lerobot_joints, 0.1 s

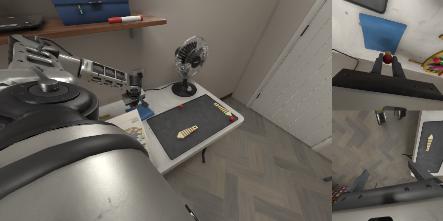R joints 104 32 -68 102 -71 115 -104, 385 -120 1201, 0 0 -100, 0 100 0, 110. L joints 67 94 -103 105 53 -62 112, 290 574 855, 5 42 -90, -99 11 0, 25. Torso joints 460. Base. Head 49 46. Camera 93 61 1334, 46 52 -72, 75 -66 0
{"right_j1.pos": 103.5, "right_j2.pos": 32.4, "right_j3.pos": -68.4, "right_j4.pos": 101.6, "right_j5.pos": -71.4, "right_j6.pos": 115.1, "right_j7.pos": -104.3, "right_grip.pos": 100, "left_j1.pos": 67.4, "left_j2.pos": 94.1, "left_j3.pos": -103.1, "left_j4.pos": 104.7, "left_j5.pos": 52.7, "left_j6.pos": -61.5, "left_j7.pos": 112.4, "left_grip.pos": 22, "t1.pos": 459.9, "forward.pos": 0.0, "left.pos": 0.0, "turn_left.pos": 0.0, "pan.pos": 48.7, "tilt.pos": 45.8}

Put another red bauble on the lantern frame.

{"right_j1.pos": 104.0, "right_j2.pos": 32.2, "right_j3.pos": -68.2, "right_j4.pos": 101.2, "right_j5.pos": -71.1, "right_j6.pos": 115.5, "right_j7.pos": -104.4, "right_grip.pos": 100, "left_j1.pos": 68.4, "left_j2.pos": 100.4, "left_j3.pos": -105.3, "left_j4.pos": 104.7, "left_j5.pos": 53.7, "left_j6.pos": -58.0, "left_j7.pos": 108.8, "left_grip.pos": 0, "t1.pos": 455.9, "forward.pos": -0.1, "left.pos": 0.1, "turn_left.pos": 0.0, "pan.pos": 48.6, "tilt.pos": 45.9}
